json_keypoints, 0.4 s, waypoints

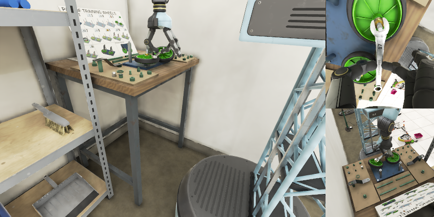R 555 -144 875, -4 0 -100, -97 -24 4, 10, tips 0 -19 158, 30 95 176, 0 14 161, -30 106 172. Base. Camera 146 586 1012, 40 -78 -49, -88 -48 3
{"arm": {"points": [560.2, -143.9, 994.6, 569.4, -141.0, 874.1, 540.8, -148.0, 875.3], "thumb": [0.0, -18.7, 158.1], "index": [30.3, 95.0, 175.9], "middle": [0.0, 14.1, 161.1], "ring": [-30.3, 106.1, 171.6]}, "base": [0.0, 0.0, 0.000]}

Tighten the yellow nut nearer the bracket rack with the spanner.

{"arm": {"points": [564.5, -150.3, 994.6, 568.6, -149.1, 874.2, 549.2, -153.9, 875.2], "thumb": [0.0, -9.3, 151.9], "index": [30.3, 94.7, 176.1], "middle": [0.0, 1.7, 154.5], "ring": [-30.3, 107.7, 170.8]}}
